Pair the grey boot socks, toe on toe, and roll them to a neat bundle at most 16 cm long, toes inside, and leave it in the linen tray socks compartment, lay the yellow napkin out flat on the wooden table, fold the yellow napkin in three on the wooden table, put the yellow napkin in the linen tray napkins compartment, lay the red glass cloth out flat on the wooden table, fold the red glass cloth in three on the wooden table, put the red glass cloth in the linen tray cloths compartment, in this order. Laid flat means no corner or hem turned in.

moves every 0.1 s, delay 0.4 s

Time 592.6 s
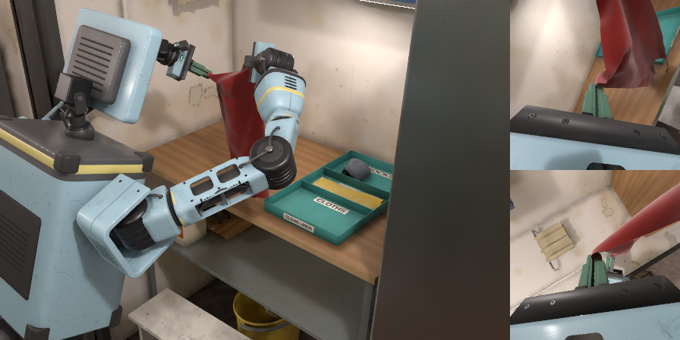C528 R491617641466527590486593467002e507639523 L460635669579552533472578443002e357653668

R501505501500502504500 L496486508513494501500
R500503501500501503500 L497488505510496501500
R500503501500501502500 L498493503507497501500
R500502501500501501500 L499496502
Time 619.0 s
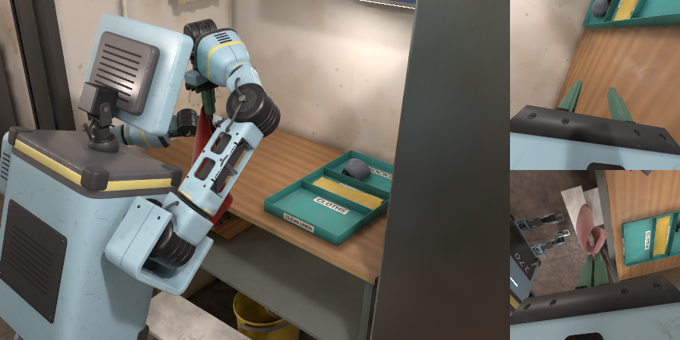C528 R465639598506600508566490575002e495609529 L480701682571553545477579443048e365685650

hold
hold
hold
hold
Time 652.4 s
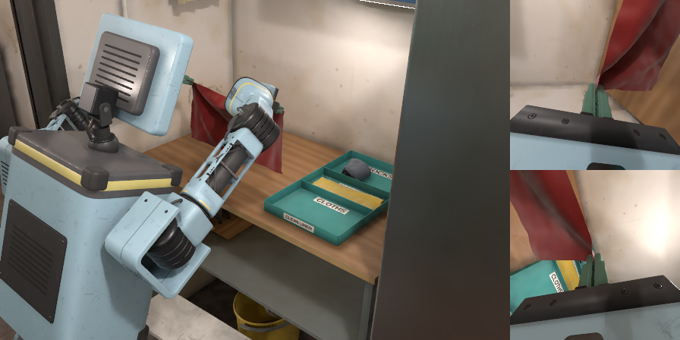C528 R516661659553550569533413537002e495627545 L438661727562550561467587463002e348668652

R517511521508496496500 L516511524507501494500
R517514521508496495500 L517515522507501494500
R517517519508495495500 L516517520507500494500
R515517517508495496500 L514518517506500494500
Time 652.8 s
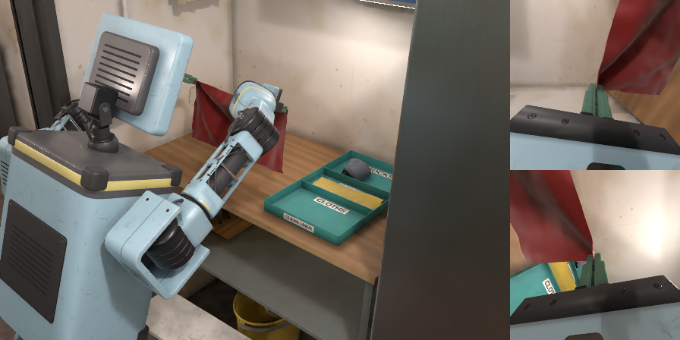C528 R520663665552544573529410533002e496632548 L441663734564545562471589466002e353669653

R512517514507496496500 L512517513505500495500
R508514509505497497500 L509514510504500496500
R505510506503498498500 L505511507503499497500
R503505503 L502505503
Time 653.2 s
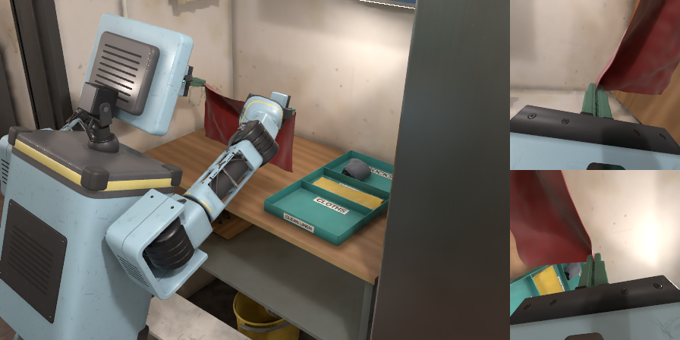C528 R527668672550534580522406526002e495643552 L447668743568534565477594475002e361672652

R501502501
L500500500
hold
hold
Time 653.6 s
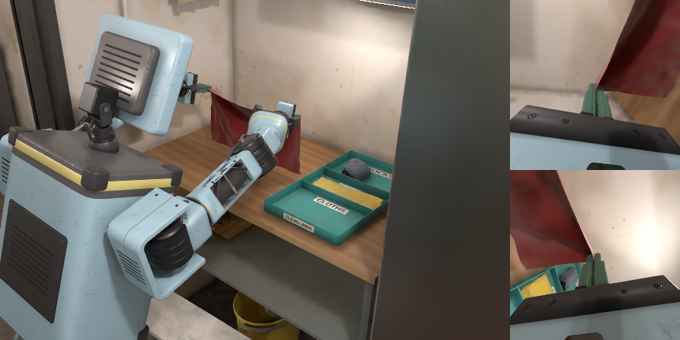C528 R532675678546524585517403518002e494652555 L452675748570524567484597482002e368676651

hold
hold
hold
hold
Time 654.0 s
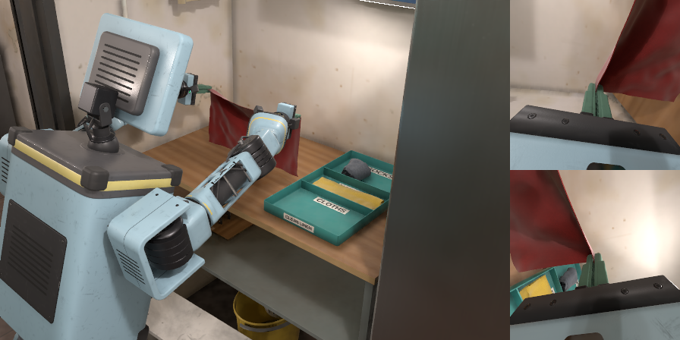C528 R532675678546524585516403518002e494653556 L452676749570524568485597482002e368676651

hold
hold
hold
hold
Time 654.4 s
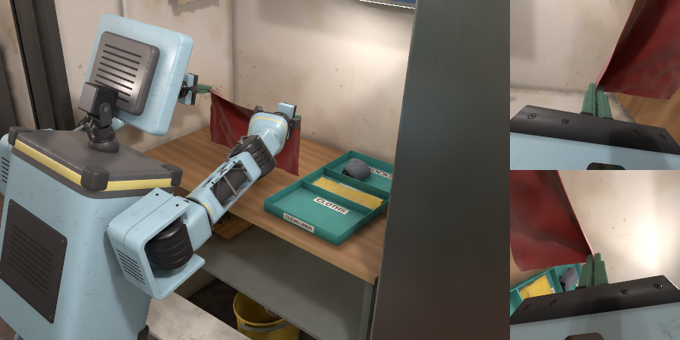C528 R532675678546524585516403518002e494653556 L452676749570524568485597482002e368676651

hold
hold
hold
hold
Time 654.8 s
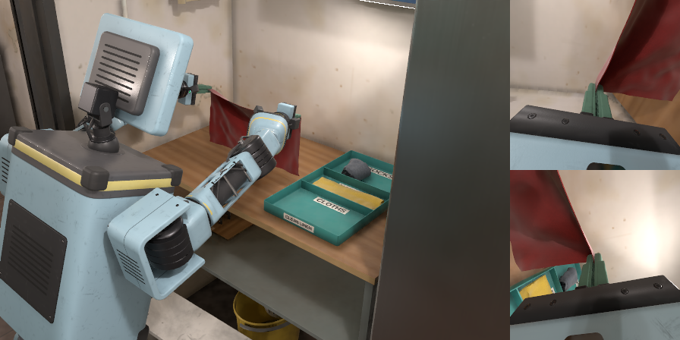C528 R532675678546524585516403518002e494653556 L452676749570524568485597482002e368676651

hold
hold
hold
R499505499 L499505499
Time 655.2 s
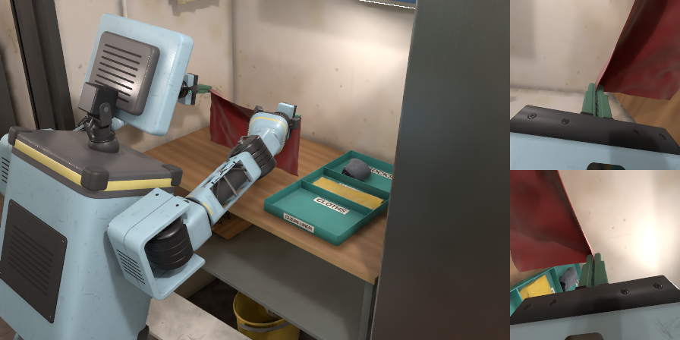C528 R532675678546524585516403518002e494653556 L452676749570524568485597482002e368676651

R498511498499501500500 L498512498499500501500
R496518496498501501500 L496518496498500502500
R493521493497502502500 L493521493497500503500
R490523488496503503500e506495495 L489523488496500503500
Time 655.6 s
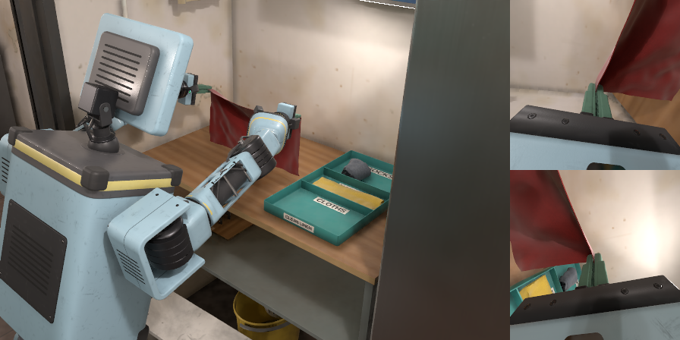C528 R532675678546524585516403518002e494653556 L452676749570524568485597482002e368676651

R486522484495504503500 L486522484496501503500
R484521482494504503500 L484521482496501504500
R483523482494503503500 L484522481496500504500
R485522482495503503500 L485521482496500504500
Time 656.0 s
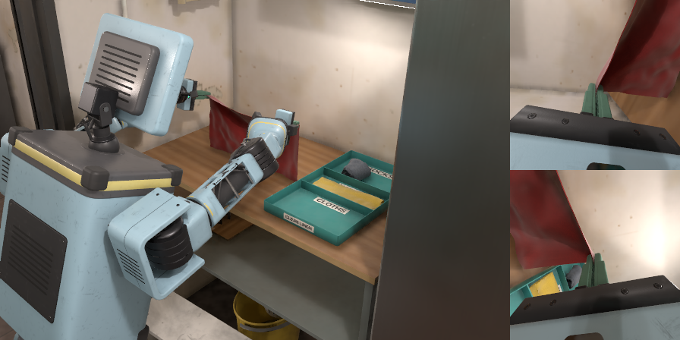C528 R530682676548527584518404520002e496654555 L450683747569528567482596479002e364679651

R485522482495503503500 L485521483495500504500
R484521482495503503500 L484521482495500504500
R483521482495503503500 L483522482496501503500
R483520482495502503500e501496498 L484522482496501503500
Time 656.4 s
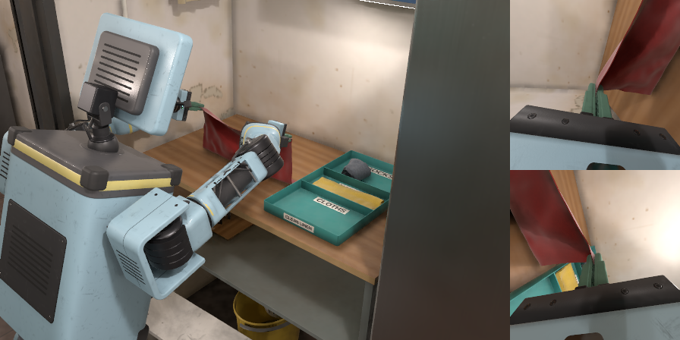C528 R524692669550535579523407527002e499651552 L444692739567535565477593473002e352684650

R484520483496501503500 L484521482496500503500
R485521483497501502500 L485521482497500503500
R485525482496501502500 L485524482497500503500
R485522483497500503500 L485521483497500503500
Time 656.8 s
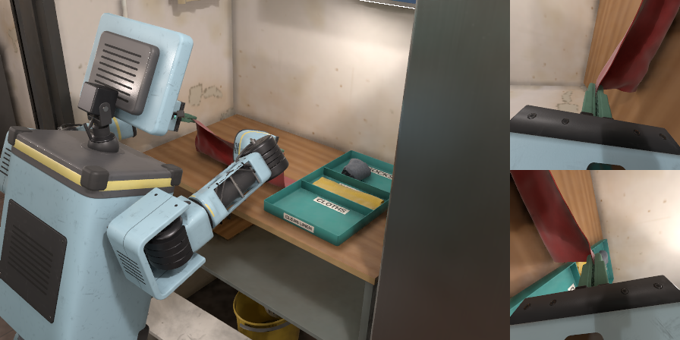C528 R517701661552543574529410532002e502650550 L437702731565543562472590468002e342687649

R484521483497500503500 L484520483497500503500
R484522483497500502500 L484521482497500502500
R485521483498500502500e502504500 L485522483498500502500
R486520484498500502500 L486520485498501502500
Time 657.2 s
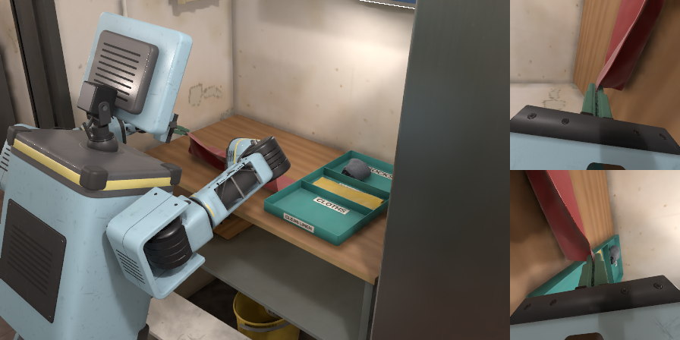C528 R510711653552548571532413536002e503650549 L430711723563549560468587463002e332688646

R488517486498500502500 L488517486498501501500
R491512489 L491512489498500501500
R493511492499500501500 L494510492
R496506496 L496505496
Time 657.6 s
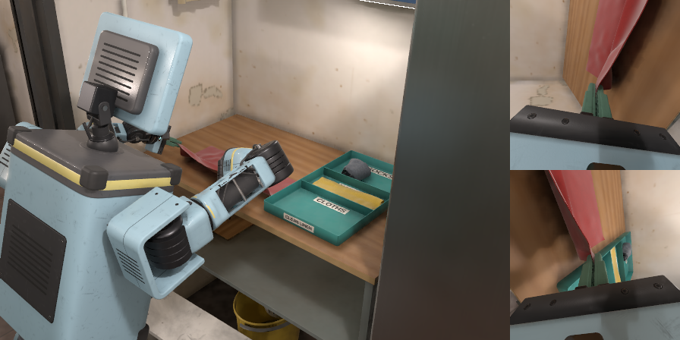C528 R503720646550553569535415540002e505652548 L423720716561553559465585460002e324689643

R499502499499500500500
hold
hold
hold
